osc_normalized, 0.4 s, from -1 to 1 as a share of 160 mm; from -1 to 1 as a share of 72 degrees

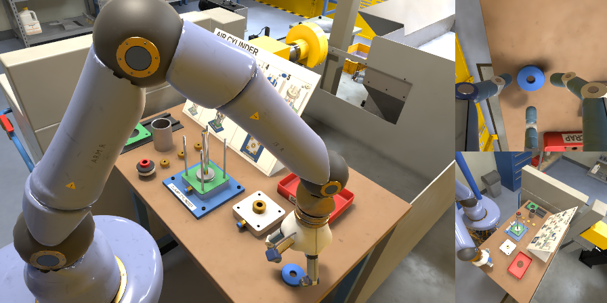R 384 -258 44, 0 1 -100, 59 81 0, 61, tips 0 -39 146, 34 19 147, -33 19 147. Base. Camera 1 -407 646, 57 52 -64, 69 -72 3

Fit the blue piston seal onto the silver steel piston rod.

[-0.008, -0.003, -0.103, 0.000, 0.000, 0.000, 0.14, 0.000, 0.000, 0.000, 0.000, 0.000, 0.000, 0.000, 0.000, 0.000, 0.000, 0.000, 0.000]
